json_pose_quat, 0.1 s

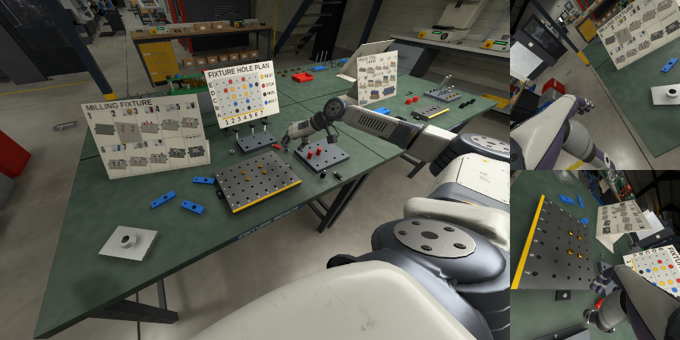R 543 -441 961, 22 -11 -97, 55 83 3, 36, tips 15 21 125, 23 72 125, 6 72 125, -10 40 66, -21 39 60. L 412 464 1136, 0 0 -100, -100 0 0, 96, tips 15 12 123, 21 -106 124, 4 -106 125, -13 -107 122, -28 -104 102. Base. Head -28 47. Camera 121 -37 1417, 61 -32 -73, -47 -88 0
{"right": {"position": [0.543, -0.441, 0.961], "rotation": [0.121, 0.287, 0.950, -0.019], "gripper": 0.036, "thumb": [0.015, 0.021, 0.125], "index": [0.023, 0.072, 0.125], "middle": [0.006, 0.072, 0.125], "ring": [-0.010, 0.040, 0.066], "little": [-0.021, 0.039, 0.060]}, "left": {"position": [0.412, 0.464, 1.136], "rotation": [0.000, 0.707, -0.707, 0.000], "gripper": 0.096, "thumb": [0.015, 0.012, 0.123], "index": [0.021, -0.106, 0.124], "middle": [0.004, -0.106, 0.125], "ring": [-0.013, -0.107, 0.122], "little": [-0.028, -0.104, 0.102]}, "base": [0.000, 0.000, 0.000], "head": [-0.485, 0.813]}

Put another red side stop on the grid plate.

{"right": {"position": [0.528, -0.495, 0.955], "rotation": [0.049, 0.320, 0.946, -0.008], "gripper": 0.037, "index": [0.023, 0.073, 0.125], "middle": [0.006, 0.073, 0.125], "ring": [-0.011, 0.040, 0.066], "little": [-0.021, 0.039, 0.059]}}
